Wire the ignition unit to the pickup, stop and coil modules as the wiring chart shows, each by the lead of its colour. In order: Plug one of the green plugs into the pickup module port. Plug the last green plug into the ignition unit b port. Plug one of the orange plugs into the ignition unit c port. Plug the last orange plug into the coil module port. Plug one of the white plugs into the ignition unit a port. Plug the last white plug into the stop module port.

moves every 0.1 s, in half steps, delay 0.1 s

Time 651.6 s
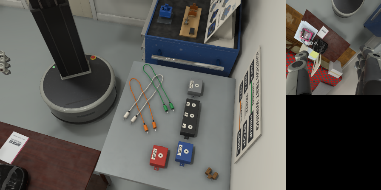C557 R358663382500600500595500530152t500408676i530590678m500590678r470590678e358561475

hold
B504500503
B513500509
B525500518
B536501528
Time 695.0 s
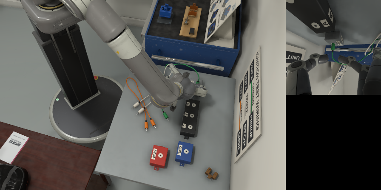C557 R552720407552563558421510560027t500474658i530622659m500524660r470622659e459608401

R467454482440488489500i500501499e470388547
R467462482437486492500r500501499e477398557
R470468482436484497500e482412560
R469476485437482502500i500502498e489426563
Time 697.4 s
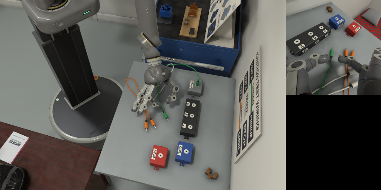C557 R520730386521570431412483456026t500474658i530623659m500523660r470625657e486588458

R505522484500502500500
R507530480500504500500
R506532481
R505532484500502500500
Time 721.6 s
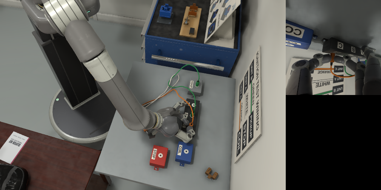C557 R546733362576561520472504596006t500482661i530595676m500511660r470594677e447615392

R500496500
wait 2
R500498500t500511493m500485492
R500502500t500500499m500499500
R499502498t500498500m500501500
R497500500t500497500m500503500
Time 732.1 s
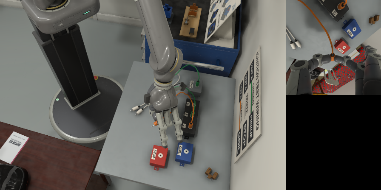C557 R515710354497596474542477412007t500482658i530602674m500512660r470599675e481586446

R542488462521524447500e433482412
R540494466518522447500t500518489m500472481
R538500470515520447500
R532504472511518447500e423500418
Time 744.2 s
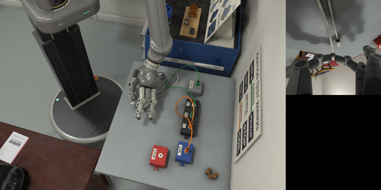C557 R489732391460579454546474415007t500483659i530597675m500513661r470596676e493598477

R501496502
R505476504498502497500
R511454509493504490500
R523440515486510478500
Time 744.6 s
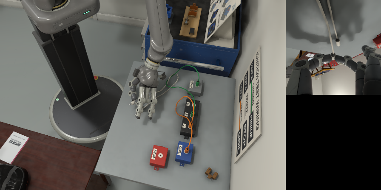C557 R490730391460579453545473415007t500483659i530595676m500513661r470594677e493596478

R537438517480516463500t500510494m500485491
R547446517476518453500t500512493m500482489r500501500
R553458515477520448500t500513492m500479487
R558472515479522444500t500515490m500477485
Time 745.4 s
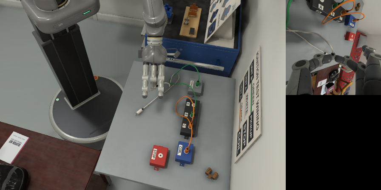C557 R512712397501577437487437423006t500484659i530595676m500513661r470595677e483588505

R563502501495516439500t500518487
R566506502499514438500
R565512497501514437500
R568516492504512438500e525528469
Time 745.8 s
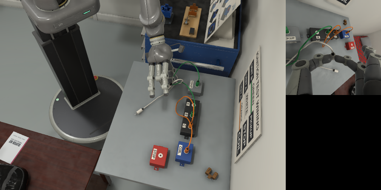C557 R527712398526569432450449430006t500483659i530595676m500513661r470595677e485593509

R571522488508508440500e530528453
R572530480511508440500e536534434
R572534472511506445500e538542423
R561534468509502461500t500519487m500471480e532544432
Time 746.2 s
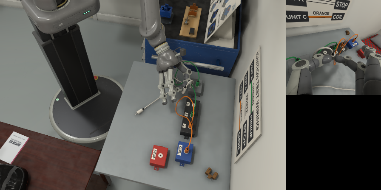C557 R543716395549555432427482434006t500483659i530595676m500513661r470595677e491600500

R545532470506500478500e524538448
R524520482e514524468
R508508494e505508486
R502502499500498500500t500518488i500499501m500473482r500499500e501502494
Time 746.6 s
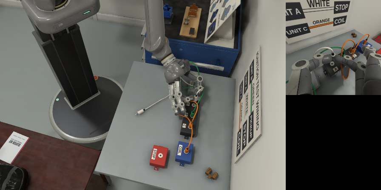C557 R553722389557547433424500435006t500483659i530595676m500513661r470595677e496608490

R499502498t500515491i500496502m500478486r500498501
Rt500512493i500494502m500483490r500496501
Rt500511494i500497501m500485492r500497501
R500502500i500501500m500485491r500499500
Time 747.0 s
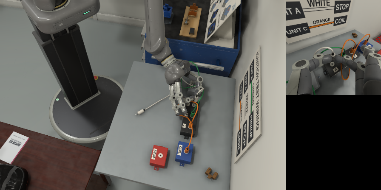C557 R553722389558547434425500434006t500483659i530592678m500513661r470593677e496608489

R498510501507500502500i500503499r500502499
R498520501514500505500
R497524500514500502500t500511493i500502499m500483490r500502499
R498522501511500502500m500485491
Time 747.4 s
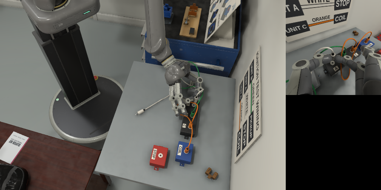C557 R553724389557552436425502434006t500484660i530593677m500513661r470593677e496607486

R500518503
R500516500
R499516498r500501500
R500512500
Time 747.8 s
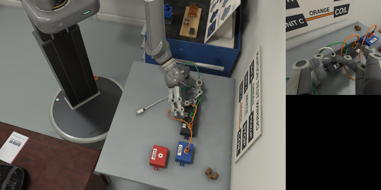C557 R553729390557555439425504434006t500484660i530594677m500513661r470594677e497607482

R497508500
Rt500512492m500482489
Rt500514491m500479487
Rt500516490m500477485
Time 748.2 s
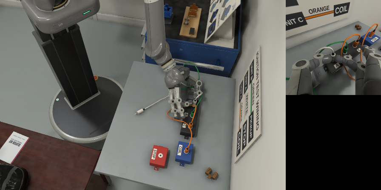C557 R553730390557555439425505434006t500484660i530594677m500513661r470595676e497608482

Rt500518488m500473482
R500510500496500501500t500520486m500471479
R500514500492500499500e508536528
R498514501493500500500
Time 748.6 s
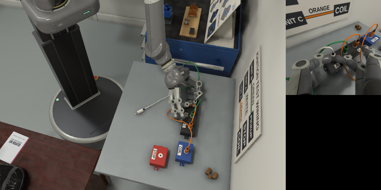C557 R553731390557553438425503434006t500484660i530594677m500513661r470595677e497609482

R497516500
R499520498
R499522498
R497520500
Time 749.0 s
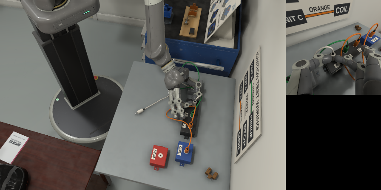C557 R553732390557552436425502434006t500484660i530594677m500513661r470595677e498614485

R497522500
R497522500501500502500
hold
hold
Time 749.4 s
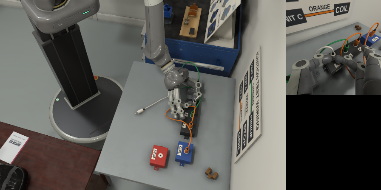C557 R553733390558551436425503434006t500483660i530594677m500513661r470595677e499615485

R499518498
R499516498
R499510498
R499502498
R500498500
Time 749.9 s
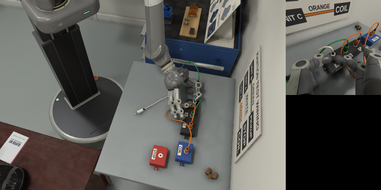C557 R553733390557552437425503434006t500483660i530594677m500513661r470595677e498614485

R500496500
R500494500
hold
hold
R499498498t500518487i500503498m500474482r500503498
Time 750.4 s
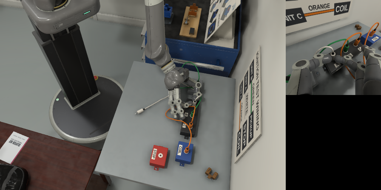C557 R553733390557552437425502434006t500483660i530594677m500513661r470595677e498613485

R499500498t500507494i500515492m500488491r500514492
R498500501t500496497i500522488m500504498r500524486
Rt500491498i500520488m500510499r500521487
R495498504t500490499i500515489m500512500r500516489
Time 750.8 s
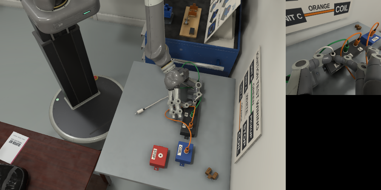C557 R553733390557552437425502434007t500483659i530607670m500513660r470608670e498614485

R495496506t500490500i500506495m500509501r500509492
R493490510t500493500m500503501
R486482515i500505496r500503497
R477464519i500505496r500505496e487462519
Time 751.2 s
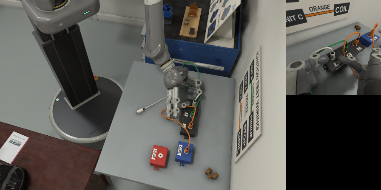C557 R552732391557552437425502434027t500473657i530619662m500524660r470621660e498612486

R468446521498500504500i500505496e480448527
R462438516494496522500t500499501i500503497r500503497e471436538
R459440508490494540500t500501501
R460448502489490553500t500503500
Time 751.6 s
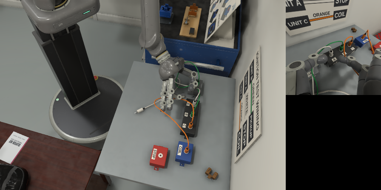C557 R545721395554555436426495433029t500471658i530623658m500523660r470624657e493601492

R457456499490488557500
R456462495492488560500
R455468493495486561500t500502500
R456472490498484561500t500501500
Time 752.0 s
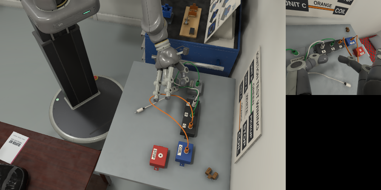C557 R536711395535568436442462428027t500473658i530625657m500523660r470624657e486590500

R453478487501482562500
R452484485504480559500
R452490485507480560500
R449496485511480559500
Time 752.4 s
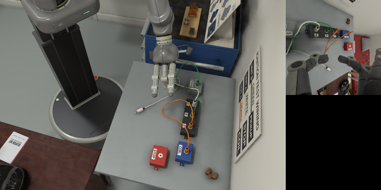C557 R525707393511578439475443422026t500474658i530625657m500523660r470624657e483583497

R448500483514478557500
R445508483517478554500
R445516483520478555500
R445526483522478553500
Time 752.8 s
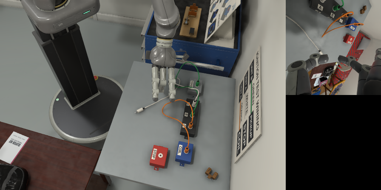C557 R513707390487583446513448416026t500474658i530625657m500523660r470624657e483580485

R445538483524478549500
R448556483526480545500
R454570484526484538500
R467570489517490523500
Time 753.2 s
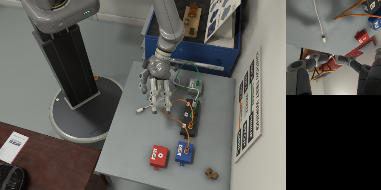C557 R501716387463582457543474414026t500474658i530625657m500523660r470624657e487586471

R484560495506496508500
R493534500
R498512501
hold
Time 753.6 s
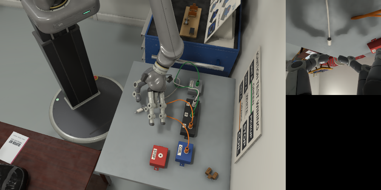C557 R496728385456581461550486414026t500474658i530625657m500523660r470624657e492596465

R500500500
hold
hold
R498512501
R498526504500502500500
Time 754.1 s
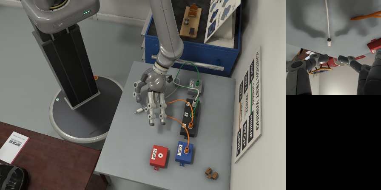C557 R496729385456581461550485414026t500474658i530625657m500523660r470624657e492596465

R496536505
R498540504
R497538502
R497536502502502499500
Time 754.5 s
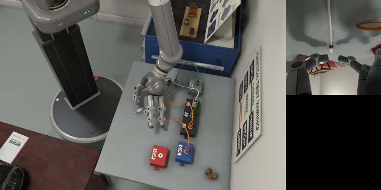C557 R495737386456581461549485414026t500474658i530625657m500523660r470624657e494601464

R498528501
R500520500
R500514503
R498510501
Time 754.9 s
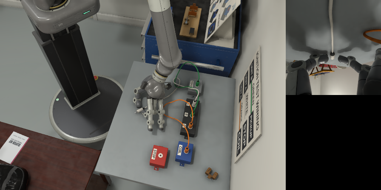C557 R495742387456581462548486413026t500474658i530625657m500523660r470624657e495606463

hold
hold
Rt500503501m500495500
Rt500504501
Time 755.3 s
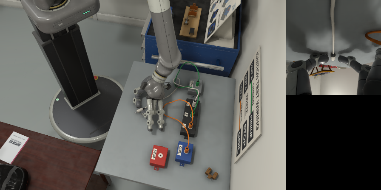C557 R495743387456581462548486413025t500474657i530625657m500523660r470624657e496607463

Rm500494500
Rt500504500m500494499
Rm500494499
Rt500503500m500495500
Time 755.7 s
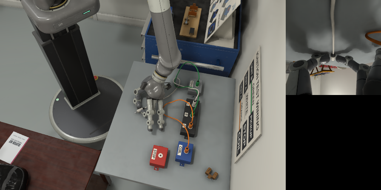C557 R495743387456581462548486413014t500479658i530625657m500516660r470624657e496607462

Rt500503500m500495500
Rt500504500m500495500
R500500500t500501499i500499501m500496498
R500494500t500507495i500494505m500486491r500494505
R498484501t500513492i500493506m500477484r500493506
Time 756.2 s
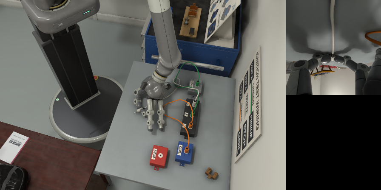C557 R495743387456581462548486413008t500481658i530625657m500512661r470624657e496607463

R498474501t500512493i500492506m500480487r500492506
R500468500t500510495i500492506m500484491r500492506
R500460500t500508496i500492506m500487493r500492506
R500460500i500492505r500492505
